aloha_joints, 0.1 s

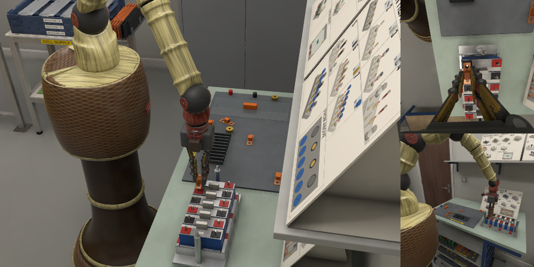R joints 44 30 32 80 0 38 50, 478 -431 137, 0 0 -100, 100 -6 0, 15. Torso joints 407. Base. Camera 707 -1544 1136, -16 79 -59, 99 16 -4
[0.767, 0.531, 0.554, 1.397, -0.003, 0.658, 0.866, 0.11, 0.407, 0.000, 0.000, 0.000]

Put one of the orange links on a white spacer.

[0.767, 0.549, 0.560, 1.388, -0.003, 0.642, 0.866, 0.00, 0.407, 0.000, 0.000, 0.000]
